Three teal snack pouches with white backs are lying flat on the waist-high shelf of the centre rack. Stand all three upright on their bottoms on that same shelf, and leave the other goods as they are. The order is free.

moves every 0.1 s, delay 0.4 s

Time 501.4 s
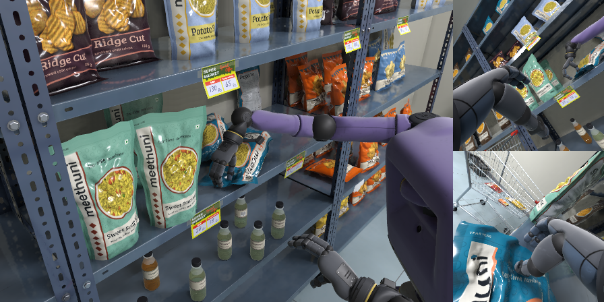C528 R497650489492599489440486421042t517511606i526569606m507569606e582625531 L542643393437553557542585468083t517511604i526408607m507408607e635640312

R503500502t500504500i500495500m500495500
R503500503t500504500e500498502
R504499503t500504500i500496500m500496500
R504499503t500504500i500496500m500496500
R504500503t499504500i500496500m500496500
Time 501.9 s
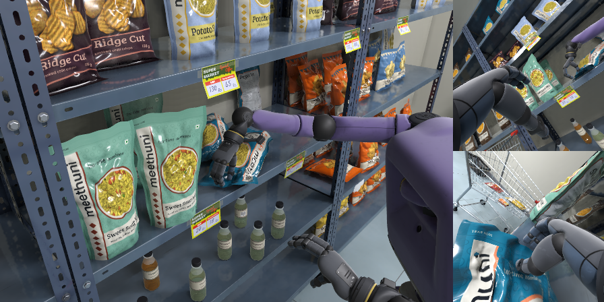C528 R498650490492599489440486421033t517516606i526565606m507565606e583625532 L542643393437553557542585468083t517511604i526408607m507408607e635640312

R503499503t499504500i500496500m500496500
R503498503t500504500i500496500m500496500
R504498503t500503500i500496500m500496500
R504499503t500504500i500496500m500496500
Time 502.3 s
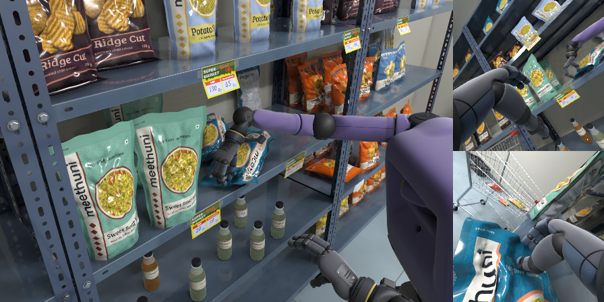C528 R499650490491599489441486421024t517521606i526560606m507560606e583625534 L542643393437553557542585468083t517511604i526408607m507408607e634640311

R503498503t500504500i500496500m500496500
R503498503t500503500i500496500m500496500
R504498503t499503500i500496500m500496500
R504498502t499503500i500496500m500496500
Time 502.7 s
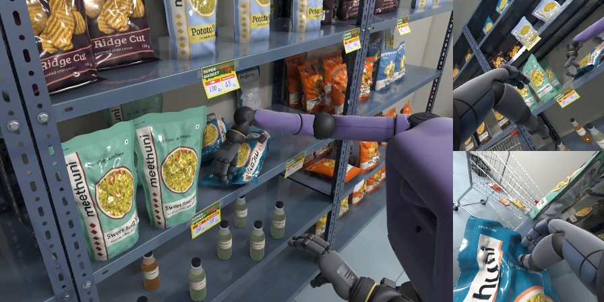C528 R499650491491599489440486421014t517526606i526555606m507555606e584626536 L542643393437553557542585468083t517511604i526408607m507408607e634640311

R503498502t499503500i500496500m500496500
R502498502t500503500i500496500m500496500
R502498501t500503500i500496500m500496500
R502496501t500503500i500496500m500496500
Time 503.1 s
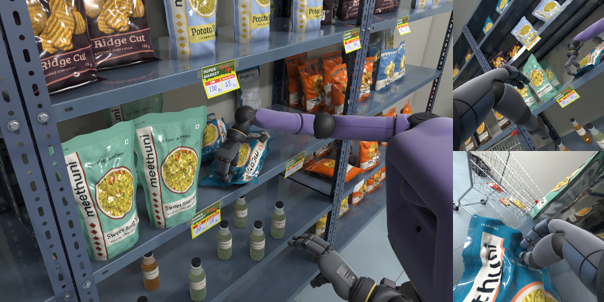C528 R500650493491599489441486421004t517531605i526551606m507551606e584626537 L542643393437553557542585468083t517511604i526408607m507408607e634640311

R502493502t500503500i500495500m500495500
R503488504t500504500i500495500m500495500
R505480507497501502500t500505500
R506475508495502503500
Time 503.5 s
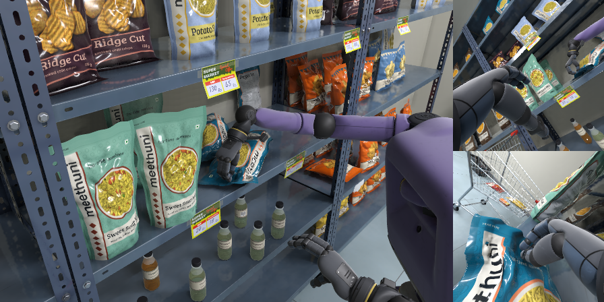C528 R500649493491599489440486421000t517535605i526546606m507546606e585626538 L542643393437553557542585468083t517511604i526408607m507408607e634640311

R505483506497501502500t501511496i500492496m500495498
Rt502521490i500485491m500491495
Rt500501499i500501499m500501499
R501499501
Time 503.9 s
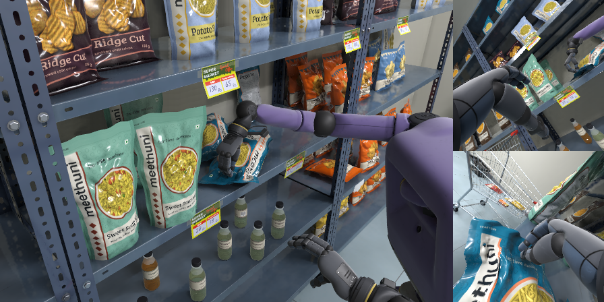C528 R501644495490599487440484421000t517534606i526543607m507543607e585625540 L542643393437553557542585468083t517511604i526408607m507408607e634640311

hold
Rt500502499i500499499
Rt500503499m500499499
Ri500498499
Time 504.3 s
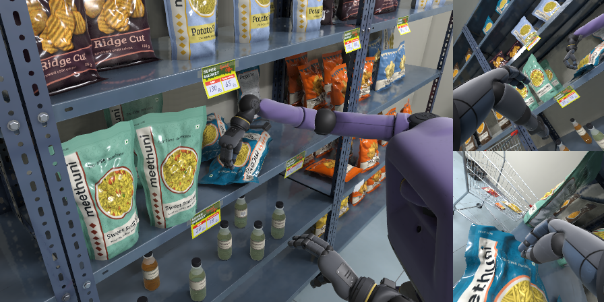C528 R502640496488598485440481422000t517536606i526542607m507542607e586624542 L542643393437553557542585468083t517511604i526408607m507408607e634640311

Rt500504499
hold
Ri500498499
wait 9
Rt500502499
hold
hold
Rt501503499
Ri500497499
hold
hold
hold
hold
Rt500503499
hold
R502496499499503501500t500500499i500500499m500502500
R503493497497507502500t500491501i500510501m500511501
R503489496496513504500t500483500i500515500m500516501
R504485493495518506500t500480500i500520500m500518500
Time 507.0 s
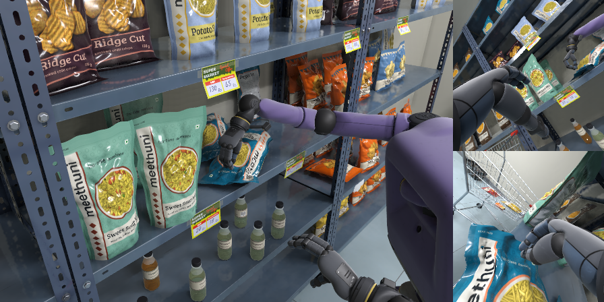C528 R502640496488598485440481422000t517536605i526544607m507544607e586624542 L542643393437553557542585468083t517511604i526408607m507408607e634640311

R504485491494522508500
R504488490493524509500m500508499
R504493489494525510500
R504497488495525511500
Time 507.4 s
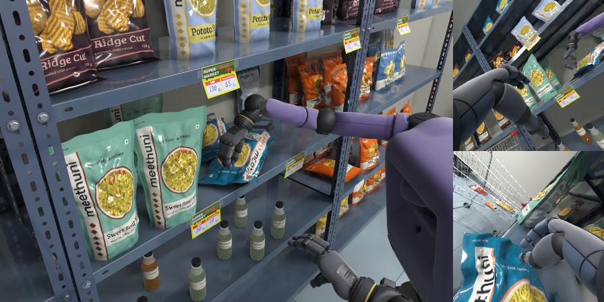C528 R502637495482597483430475433013t517526606i526555607m507555607e588625546 L542643393437553557542585468083t517511604i526408607m507408607e634640311

R503499487496526512500e497509493
R501500487496528512500e492510483
R500499486498530513500
R500499486500531514500
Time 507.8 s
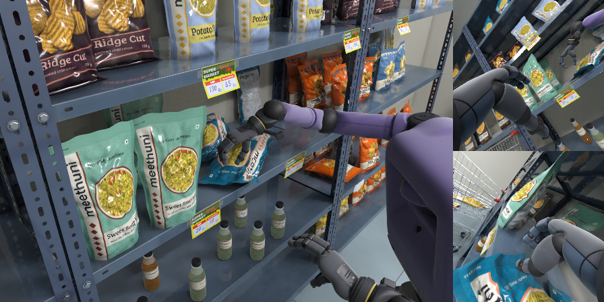C528 R503633490463592485416460464035t517515605i526566606m507566606e592628552 L542643393437553557542585468083t517511604i526408607m507408607e634640311

R500499487501530513500
R499500490502528511500
R499501492503526510500e488500457
R499503493503524509500e491498458
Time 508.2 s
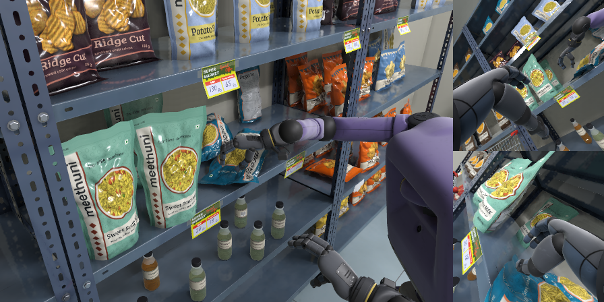C528 R502633485444583502417444503036t517515605i526566606m507566606e589632546 L542643393437553557542585468083t517511604i526408607m507408607e634640312

R500505495503522507500e493499458
R500508496503521505500
R499511497503519504500
R499513497503516504500
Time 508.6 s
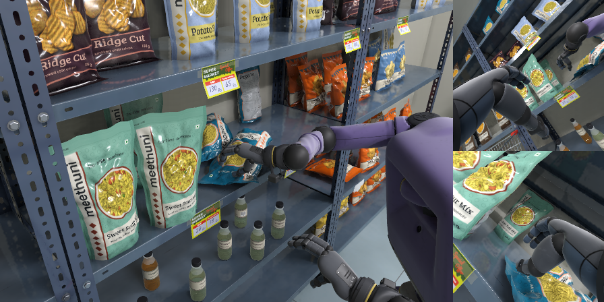C528 R502634481439573529434432532036t517515605i526566606m507566606e583635528 L542643393437553557542585468083t517511604i526408607m507408607e634640312

R500515499503512503500
R500517502502509502500
R500515503501506502500e502502486
hold
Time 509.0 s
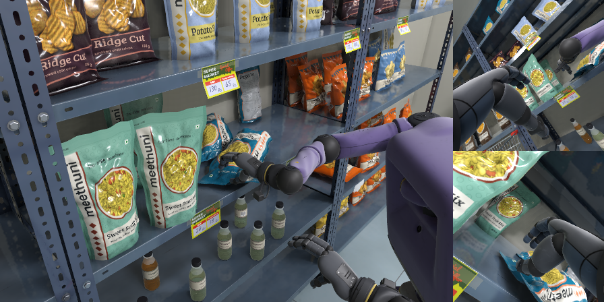C528 R501639479446567550451426546036t517515605i526566606m507566606e581635511 L542643393437553557542585468083t517511604i526408607m507408607e635640312

hold
hold
hold
hold
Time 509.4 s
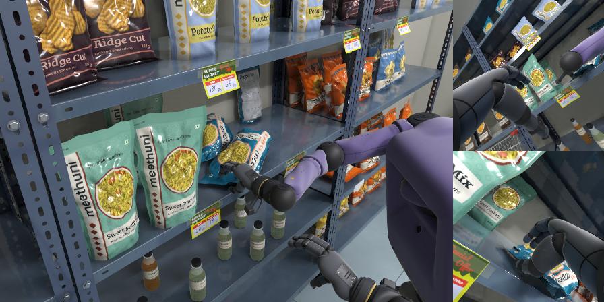C528 R501646479451564559459423549036t517515605i526566606m507566606e582637501 L542643393437553557542585468083t517511604i526408607m507408607e634640312

R501499502
R500499503
hold
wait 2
R502500508504502503500
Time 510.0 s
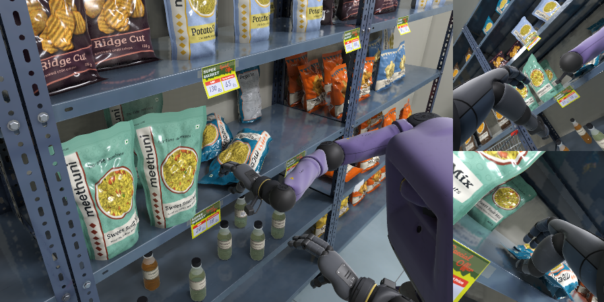C528 R501646480451564558459423549036t517515605i526566606m507566606e582636501 L542643393437553557542585468083t517511604i526408607m507408607e634640311

R502501515508504506500
R503502518508504507500
R504500519507504506500
R503499520505505504500
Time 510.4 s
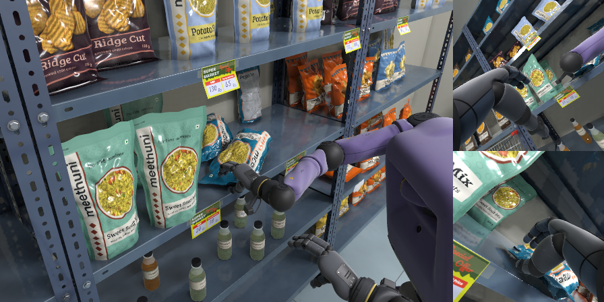C528 R500646480450564559459423549036t517515605i526566606m507566606e582636502 L542643393437553557542585468083t517511604i526408607m507408607e634640311

R501498520503505502500
R500498519501505501500
R500498517500504500500
R501498510
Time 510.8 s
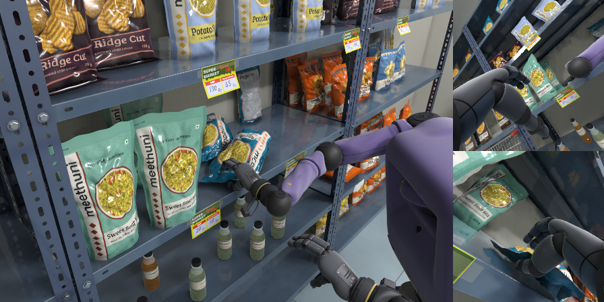C528 R501647488449552569470414542036t517515605i526566606m507566606e582639505 L542643393437553557542585468083t517511604i526408607m507408607e634640311

R502498504500501500500
Rt500500501
hold
R501499502
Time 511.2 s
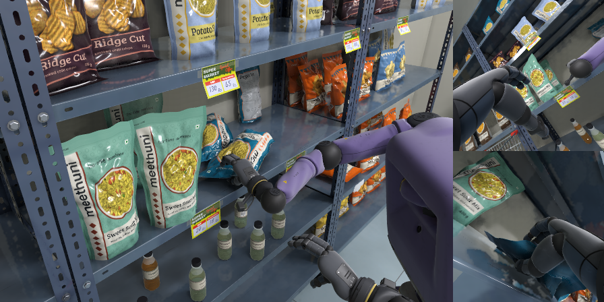C528 R501647495454550573473413542036t517514605i526566606m507566606e582639507 L542643393437553557542585468083t517511604i526408607m507408607e634640311

hold
Rt499501500
hold
Rt499501499
hold
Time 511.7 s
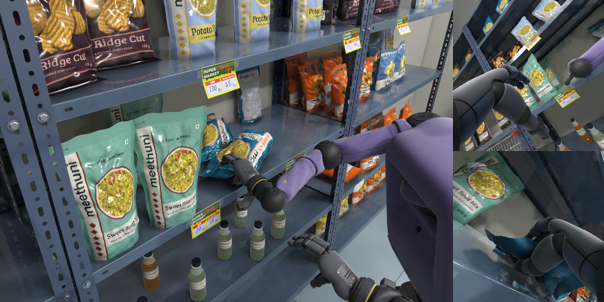C528 R501647495454550573473413542037t517514606i526566606m507566606e582639508 L542643393437553557542585468083t517511604i526408607m507408607e634640311

hold
hold
Rt500501500
hold
hold
hold
hold
hold
hold
Rt501501500
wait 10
Rt499500500
hold
hold
hold
hold
hold
hold
hold
hold
hold
Rt501500500
hold
hold
hold
Rt500501500
hold
Rt500505500i500495500m500495500
R502499501
R502500501t500505500i500495500m500495500
R502501501t500504500i500495500m500495500
Rt500504500i500495500m500495500
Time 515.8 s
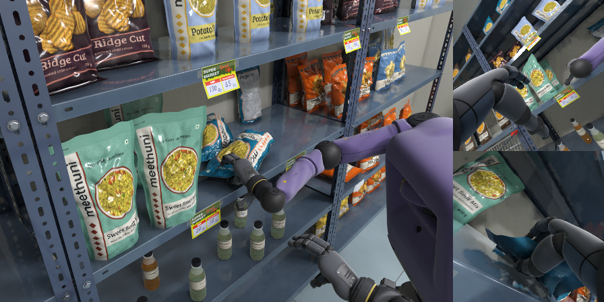C528 R501647495454550573473413542036t517514606i526566606m507566606e582639508 L542643393437553557542585468083t517511604i526408607m507408607e634640311

R502500501t499504500i500495500m500495500
R502500501t499505500i500495500m500495500
R502500501t500505500i500495500m500495500
R502500502t500505500i500495500m500495500
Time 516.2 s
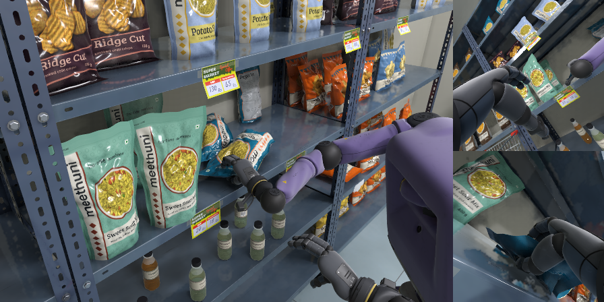C528 R501647495454550573473413542026t517518606i526560606m507560606e582639508 L542643393437553557542585468083t517511604i526408607m507408607e634640311

Rt500505500i500495500m500495500
Rt500506500i500495500m500495500
R502499501t500506500i500495500m500495500
Rt500507499i500495500m500495500
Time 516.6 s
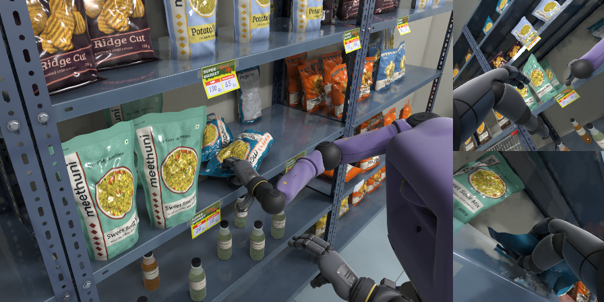C528 R501648495454550573473413542016t517523606i526554606m507554606e582640508 L542643393437553557542585468083t517511604i526408607m507408607e634640311

Rt500507499i500495500m500495500
R502498501t500508500i500494500m500494500
Rt499507499i500494499m500494499
Rt500507498i500495498m500496499
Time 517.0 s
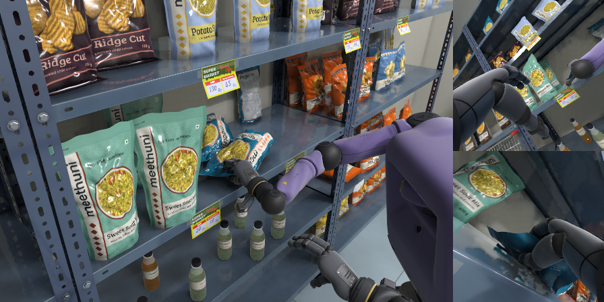C528 R501648495454550573473413542006t517527606i526549607m507549607e582640508 L542643393437553557542585468083t517511604i526408607m507408607e634640311

Rt501519493i500488494m500492496
Rt502528487i500482489m500488494
Rt503531485i500480487m500487493
R501498502
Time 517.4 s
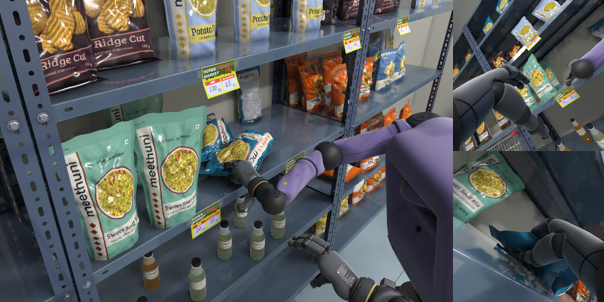C528 R502648495454550573473413542000t517530607i526545608m507545608e582640508 L542643393437553557542585468083t517511604i526408607m507408607e634640311

R502493503
R503488505i500479487
R504483507
R503480507t501526487e498488507
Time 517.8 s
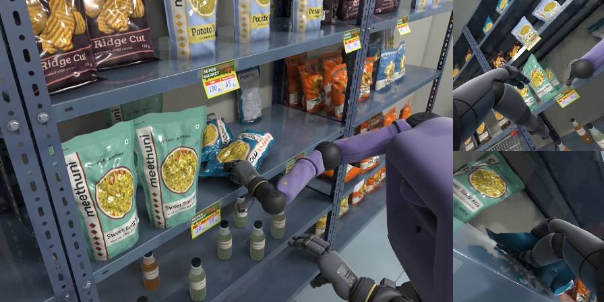C528 R502648495454550573473413542000t516532606i526544607m507544607e582640508 L542643393437553557542585468083t517511604i526408607m507408607e634640311

R502486505
R502494503
hold
hold
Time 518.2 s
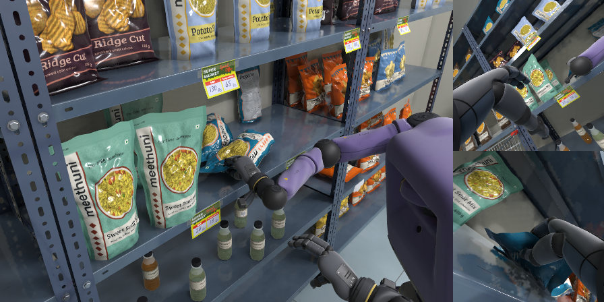C528 R502644496454550573473413542000t519535605i526546609m507546609e582638511 L542643393437553557542585468083t517511604i526408607m507408607e634640311

hold
hold
hold
hold
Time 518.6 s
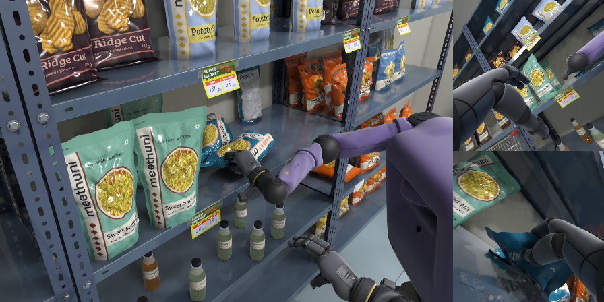C528 R502641497454550573473413542000t519535605i526546609m507546609e581636512 L542643393437553557542585468083t517511604i526408607m507408607e635640312

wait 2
R502494504
R503488506500499500500
R505480509500498500500
R506475512500498500500
R507469515500498500500
R507466517500497500500
R507466518500497500500
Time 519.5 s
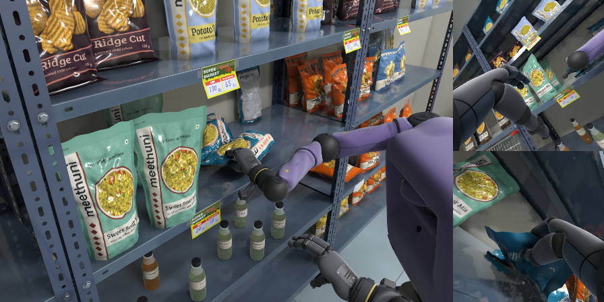C528 R503638498453550573473413542000t519535605i526546609m507546609e581635514 L542643393437553557542585468083t517511604i526408607m507408607e635640312

R508467519e502482521
R509467521500499500500
R510468522
R512467524
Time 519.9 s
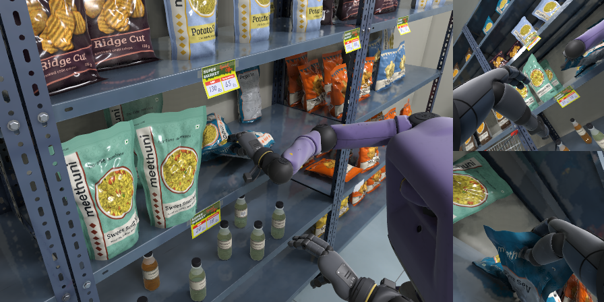C528 R505626504450550571472413541000t519535605i526546609m507546609e581629523 L542643393437553557542585468083t517511604i526408607m507408607e635640312

R513466526501500500500
R514467528502500501500
R514470528e511486525
R514473527501499501500
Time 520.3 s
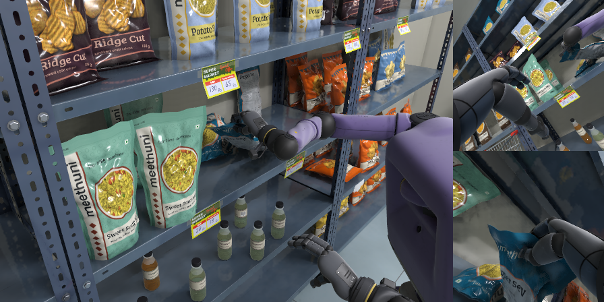C528 R508612512448550570471413540000t519535605i526546609m507547609e583622533 L542643393437553557542585468083t517511604i526408607m507408607e634640312

R513477525501499501500
R512482523501499501500
R511486521501499501500
R511487521501499501500
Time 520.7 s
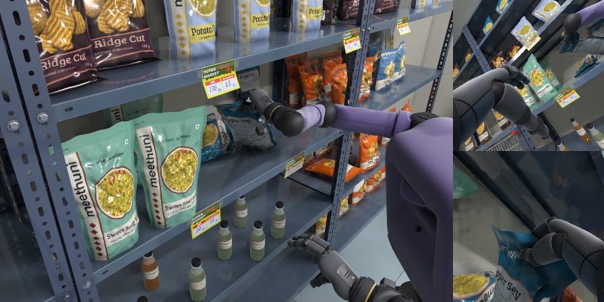C528 R513599524448548570471412539000t519536605i526546609m507546609e587616544 L542643393437553557542585468083t517511604i526408607m507408607e634640311

R512488522501498501500
R512489522502498501500
R512490521502498501500e515497518
R511490519501498501500
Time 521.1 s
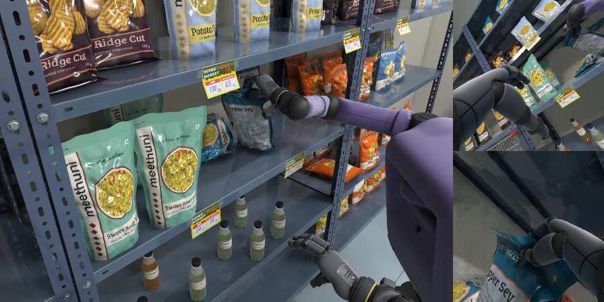C528 R518591534446546570472411537000t519535605i526546608m507546608e593614554 L542643393437553557542585468083t517511604i526408607m507408607e634640311

R510490518500498501500
R509492515501498501500t501528486
R508494512
R506495509501499500500
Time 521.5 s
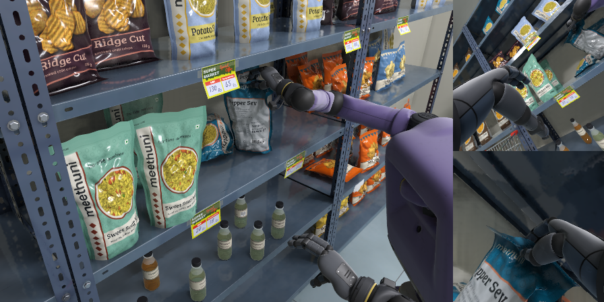C528 R523587544443544570472410534000t519535605i526545608m507545608e599613562 L542643393437553557542585468083t517511604i526408607m507408607e634640311

R504496506m500489494
hold
R502497500
hold
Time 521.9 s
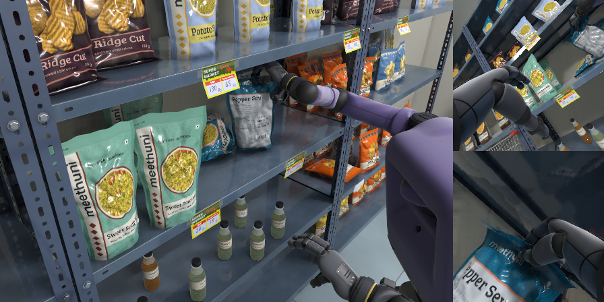C528 R526584550441542569472409532000t519531606i526543607m507543607e605613568 L542643393437553557542585468083t517511604i526408607m507408607e634640311

hold
hold
hold
R502497498
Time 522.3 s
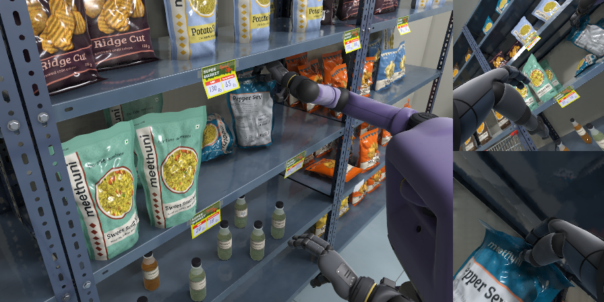C528 R527584552441542569472409532000t518532606i526543607m507543607e606614569 L542643393437553557542585468083t517511604i526408607m507408607e634640311

hold
hold
hold
hold
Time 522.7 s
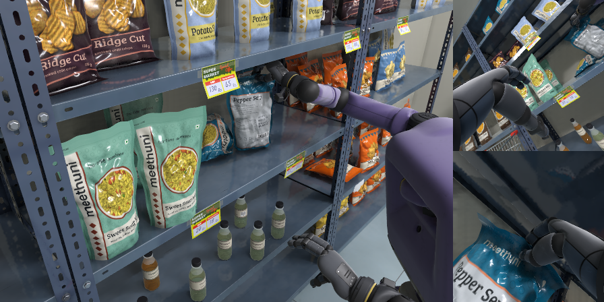C528 R527584552441542569472409532000t518532606i526544608m507544608e606614569 L542643393437553557542585468083t517511604i526408607m507408607e634640311

hold
hold
hold
hold
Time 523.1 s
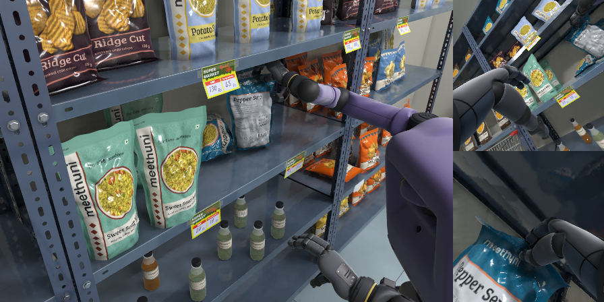C528 R527584552441542569472409532000t518532606i526544608m507544608e606613569 L542643393437553557542585468083t517511604i526408607m507408607e634640311

hold
hold
hold
hold
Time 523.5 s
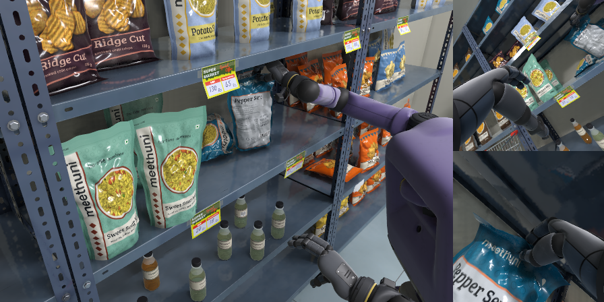C528 R527584552441542569472409532000t518532606i526544608m507544608e606613569 L542643393437553557542585468083t517511604i526408607m507408607e634640311

hold
hold
hold
hold
